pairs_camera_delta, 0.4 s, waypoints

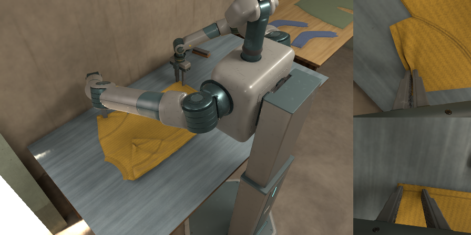R 25 -223 1807, 3 68 73, 71 50 -50, 42. L -404 -14 1635, 3 68 73, 27 70 -66, 4. Base. Camera 1185, -3 -68 -73

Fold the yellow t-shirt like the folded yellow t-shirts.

R: position x=+1 y=+8 z=+7 rotation rx=+0.1 ry=+0.0 rz=+0.0 | L: position x=+1 y=+3 z=+3 rotation rx=+0.0 ry=+0.1 rz=+0.0 grip=-2 | base forward=+0 left=+0 turn_left=+0.0
